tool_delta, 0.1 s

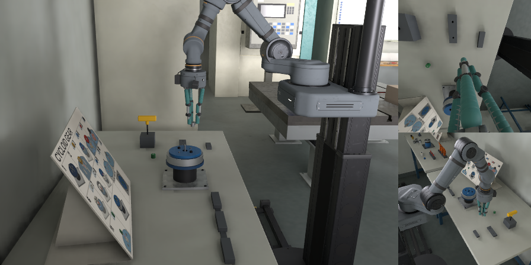R -19 397 1434, 0 100 0, 66 0 75, 22. Base. Camera 532, 0 30 95, 100 -2 0

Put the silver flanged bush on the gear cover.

R479470488500500500491 B500500500
